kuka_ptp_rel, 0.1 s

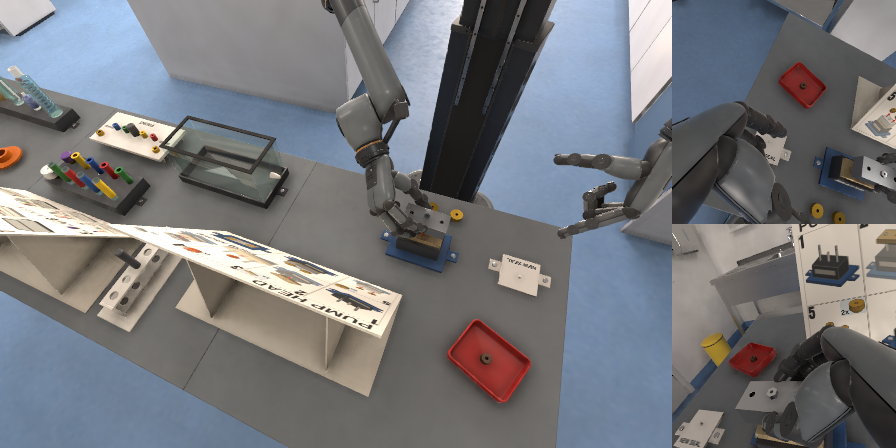R joints 15 21 -65 75 49 -2 42, 444 91 891, -16 80 -58, 98 19 -1, 32, tips 17 20 124, 26 69 125, 6 69 125, -14 42 56. L joints -26 77 -41 115 -3 -10 149, 336 278 968, 15 -79 -59, -61 -54 58, 70, tips 17 13 122, 29 -104 124, 6 -44 75, -13 -40 67. Torso joints 910. Base. Camera 783 196 1420, -39 -37 -85, -58 81 -8

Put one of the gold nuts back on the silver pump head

R: PTP_REL {A1 -0.02, A2 0.05, A3 -0.08, A4 -0.01, A5 0.03, A6 0.11, A7 -0.01}
R: GRIP(17.4)
R: SET_thumb({thumb_x 0.0, thumb_y -1.3, thumb_z 1.1})
L: PTP_REL {A1 -0.05, A2 -0.01, A3 0.04, A4 0.02, A5 -0.03, A6 -0.01, A7 0.00}
L: GRIP(69.9)
